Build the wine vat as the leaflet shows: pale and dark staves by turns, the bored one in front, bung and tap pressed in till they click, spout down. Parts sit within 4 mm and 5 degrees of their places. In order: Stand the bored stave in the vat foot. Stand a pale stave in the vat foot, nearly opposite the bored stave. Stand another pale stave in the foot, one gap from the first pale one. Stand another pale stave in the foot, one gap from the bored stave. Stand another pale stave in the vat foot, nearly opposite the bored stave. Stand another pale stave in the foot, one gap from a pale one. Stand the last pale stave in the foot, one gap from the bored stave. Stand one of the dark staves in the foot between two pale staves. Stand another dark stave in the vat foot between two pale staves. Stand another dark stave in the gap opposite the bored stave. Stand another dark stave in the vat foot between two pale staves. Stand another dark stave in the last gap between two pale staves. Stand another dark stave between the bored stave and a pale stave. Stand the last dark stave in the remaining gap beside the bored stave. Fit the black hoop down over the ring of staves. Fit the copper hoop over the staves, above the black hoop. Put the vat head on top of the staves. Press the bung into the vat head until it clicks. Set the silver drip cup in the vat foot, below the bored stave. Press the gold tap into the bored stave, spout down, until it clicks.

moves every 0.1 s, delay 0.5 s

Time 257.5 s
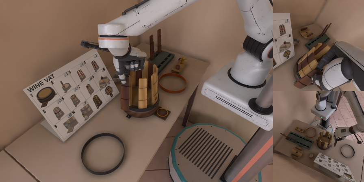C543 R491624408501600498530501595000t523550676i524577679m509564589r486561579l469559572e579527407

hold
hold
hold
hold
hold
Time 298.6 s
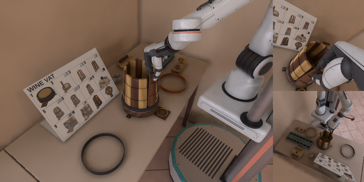C543 R519625413503600501449500586000t522552677i524579678m509564589r486561579l469559572e631527424

R499502503
R499500502t503515495i501487495
hold
R501499501
hold
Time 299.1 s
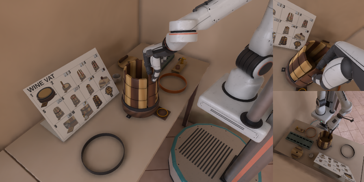C543 R518627415504600500452502588000t522552677i524579678m509564589r486561579l469559572e629527424

hold
R500500501
R500501503
R499501504501499499500
R499501504
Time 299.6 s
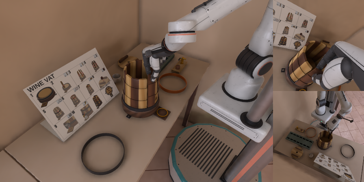C543 R517628415504600500452501588000t522552676i523579678m509564589r486561579l469559572e628527424

R499501504
R500502504
R500504502
R500504501
R500504501
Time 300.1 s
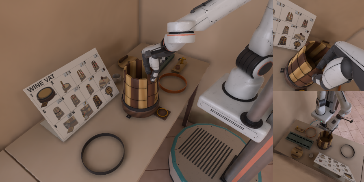C543 R517628416504600501451501587000t522552676i523579678m509564589r486561579l469559572e628527423

R500504501
R501505501
R501504502
R501504502
R501504502499500500500
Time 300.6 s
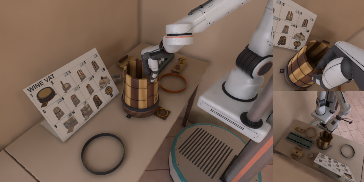C543 R516630417504600501451501587000t522552676i523579678m509564589r486561579l469559572e627528423

R501504501
R501504501
R501504501
R501503501
R501503501
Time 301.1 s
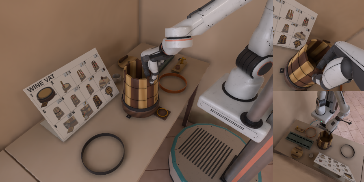C543 R516633418504600501451501587000t522552676i523579678m509564589r486561579l469559572e626528423

R501499501
hold
hold
hold
hold
hold
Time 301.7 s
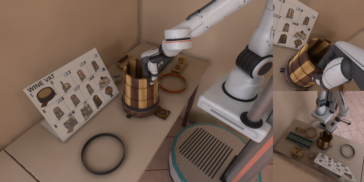C543 R516635418504600500451502587000t522552676i523579678m509564589r486561579l469559572e625528423

R501500500500499500500
R501500499
R501501498501499500500
R501502498501498500500
R502502499501498500500
R501499502500500500500
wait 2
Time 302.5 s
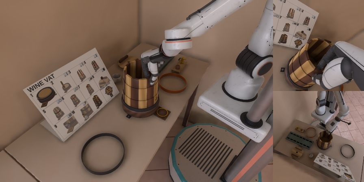C543 R516635418505600501450502587000t522552676i523579678m509564589r486561579l469559572e625528423

hold
hold
Rt501514496i502485495
R501500501500499500500t500507498i501492498
Rt501500500i500500499
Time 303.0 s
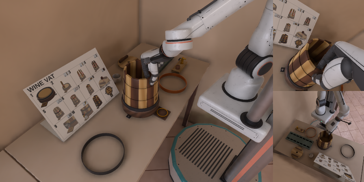C543 R516635418505600502449501586000t522552676i523579678m509564589r486561579l469559572e625528423

Rt500499500i500501500
Rt500499500i500502500
Rt500498500i500502500
Rt500498500i499503500
Rt500491500i499510500m500499506r500498505l500498505
Rt500492500l500498504
Ri499507500m500499511r500497510l501497508
Rl501499504
Rm500502505r500500505
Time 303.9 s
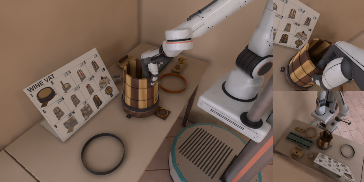C543 R516635418505600502448501586001t522550677i523581678m509564589r486561579l469559572e625528423

Rm500500503r500500503l500500502
R501498501t500496500i500503500m500500503r500500503
R501495501m500499504l500500502
R501490501r500500502l501500502
R501486500l501500502
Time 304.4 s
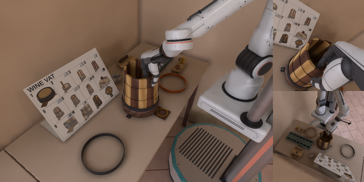C543 R516635418505600502448501586014t522541677i522592678m509562600r486557589l469556580e625528423

R501484500l501500502
R500483501
R499484501
R500486500l500499501
R501490500
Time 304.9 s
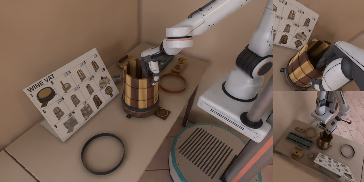C543 R516632418504600502448501586020t522538677i522595678m509562605r486558593l470556583e626528423

R500493500
R500495501
hold
hold
hold
